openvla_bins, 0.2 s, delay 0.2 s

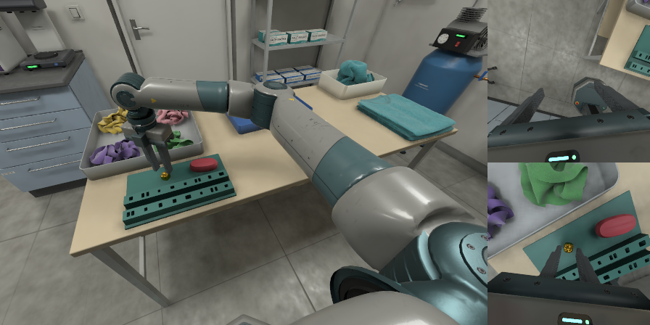R -268 18 647, 0 72 69, 96 18 -19, 37. L -552 137 222, 0 72 69, 68 -50 53, 128. Base. Head -28 44. Camera 518, 0 -72 -69

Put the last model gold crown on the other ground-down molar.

128 130 131 128 128 128 74 128 128 128 128 128 128 255 128 128 128 128 128
